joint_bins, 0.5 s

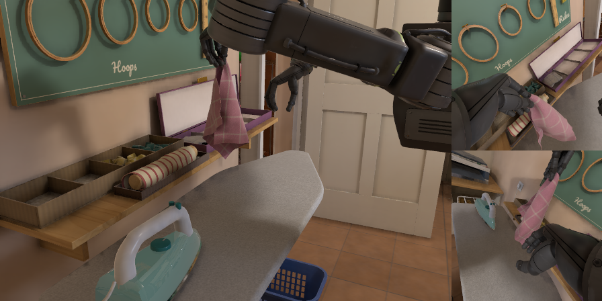R joints 73 53 -67 130 73 -63 44, 425 -59 1158, -10 25 -96, 78 61 8, 23, tips 12 22 104, 18 58 105, 3 58 105, -11 58 102, -23 60 92. L joints 111 43 -88 107 84 -65 61, 533 69 1286, 1 -26 -96, -97 23 -7, 0, tips 14 -40 105, 19 -46 107, 3 -35 103, -11 -38 103, -23 -40 92. Torso joints 835. Base. Camera 37 911 1366, 48 -82 -30, -87 -50 0

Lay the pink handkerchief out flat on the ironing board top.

182 74 88 119 109 99 137 74 128 128 128 128 128 128 128 128 128 128 128 128 128 128 128 129 128 128 127 129 127 128 0 128 128 128 128 128 128 128 128 128 128 128 128 128 128 128 126 128 128 128
